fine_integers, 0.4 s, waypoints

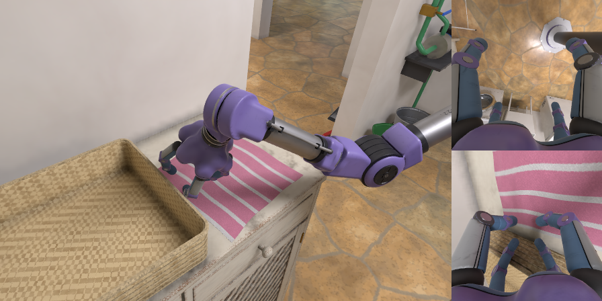R 788 -341 1067, 26 -38 -89, 22 92 -33, 60, tips 0 -40 178, 39 0 178, 0 40 179, -40 0 179. L 329 363 1309, 0 0 -100, 0 -100 0, 195, tips 0 110 179, 110 0 179, 0 -110 179, -110 0 179. Camera 851 246 1632, -19 -74 -64, -98 22 4
78839,-34078,106736,2495,27784,-5278,6042,0,-4044,17849,3942,0,17848,-1,3958,17852,-3951,1,17853,32850,36346,130870,31408,1,-3,19540,0,10979,17881,10986,0,17877,4,-10986,17877,-10987,-4,17877

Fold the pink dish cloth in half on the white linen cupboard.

78123,-34349,102553,2552,28367,-4492,6052,0,-4038,17846,3973,-1,17860,-1,3977,17860,-3978,-2,17864,32856,36346,130870,31413,0,-8,19540,0,10979,17881,10987,0,17877,4,-10987,17877,-10987,-4,17877
